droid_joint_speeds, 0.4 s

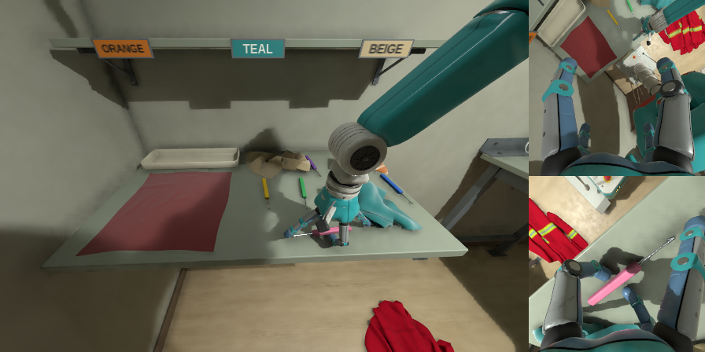R joints 81 40 -119 98 78 -42 81, 394 -204 774, 0 0 -100, 100 -1 0, 26, tips 0 -19 111, 96 0 108, 0 20 111, -96 0 108. L joints 125 29 -67 59 -62 115 -24, 418 33 1359, 0 0 -100, 0 -100 0, 126, tips 0 73 123, 73 0 123, 0 -73 123, -73 0 123. Torso joints 504. Base. Head -10 35. Camera 163 -15 1115, 81 -14 -57, -17 -98 0

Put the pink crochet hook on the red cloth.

[-0.02, -0.01, 0.00, -0.02, -0.01, 0.00, 0.00, 0.84, 0.000, 0.012, 0.002, 0.000, 0.000, 0.000, 0.000, -0.013, 0.000, 0.000, 0.000, 0.000, 0.00, 0.00, 0.00, 0.00, 0.00, 0.00, 0.00, 0.00, 0.000, 0.000, 0.000, 0.000, 0.000, 0.000, 0.000, 0.000, 0.000, 0.000, 0.000, 0.000, 0.000, 0.000, 0.000, 0.000, 0.00, 0.00]
